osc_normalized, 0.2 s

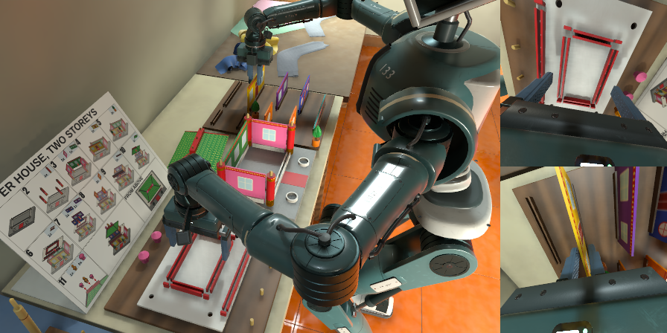R 517 -332 87, 0 0 -100, -100 1 0, 18. L 430 371 72, 0 0 -100, 100 -1 0, 110. Base. Camera 170 835 749, 23 -72 -65, -95 -30 0

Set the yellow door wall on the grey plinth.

[0.000, -0.002, -0.002, 0.000, 0.000, 0.000, 0.97, 0.000, 0.000, 0.000, 0.000, 0.000, 0.000, -0.99, 0.000, 0.000, 0.000]
